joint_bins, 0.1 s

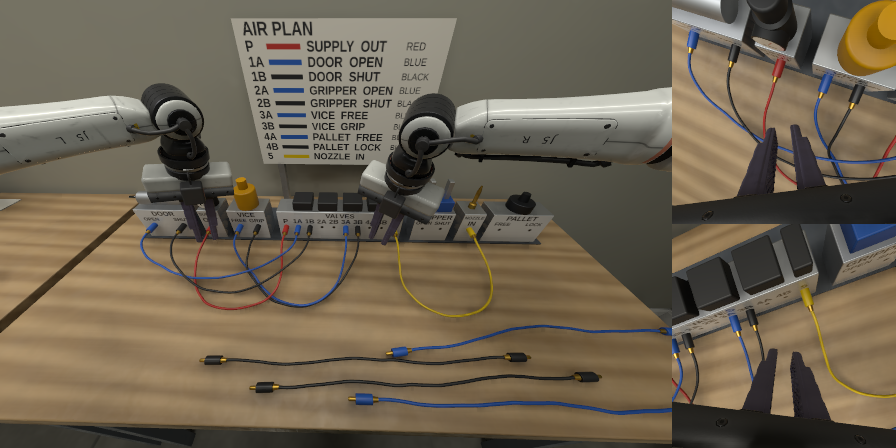R joints 110 31 -105 101 -86 74 -82, 510 -98 110, 25 7 -97, -47 -87 -18, 19. L joints 106 43 -102 91 -89 96 -108, 515 286 111, 6 21 -98, 43 -89 -17, 19. Torso joints 327. Base. Head 0 41. Camera 154 0 454, 75 0 -66, 0 -100 0

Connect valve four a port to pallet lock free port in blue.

132 143 125 138 128 132 135 37 130 120 127 132 135 129 152 37 127 128 128 128 128 128
